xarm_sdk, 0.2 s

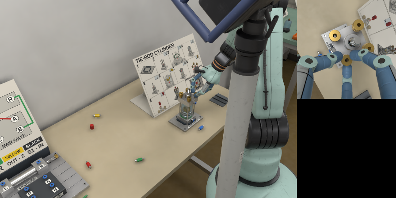R 387 -134 163, 29 38 -88, 70 -71 -7, 15, tips 0 -16 146, 15 6 146, -12 9 145. Base. Camera -307 653 916, 64 -47 -61, -60 -80 0
arm.set_servo_cartesian([387.5, -133.7, 163.5, -175.3, -28.2, 42.7])
arm.set_gripper_position(92)
arm.move_thumb(0.0, -15.9, 145.6)
arm.move_index(15.1, 6.0, 146.1)
arm.move_middle(-12.2, 8.6, 144.6)
base.move(0.0, 0.0, 0.0)

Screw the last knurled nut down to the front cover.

arm.set_servo_cartesian([387.4, -133.7, 161.5, -162.0, -22.4, 12.3])
arm.set_gripper_position(3)
arm.move_thumb(0.0, -12.4, 143.9)
arm.move_index(4.5, 7.4, 142.0)
arm.move_middle(-10.1, 2.5, 143.9)
base.move(-0.1, 0.0, 0.0)
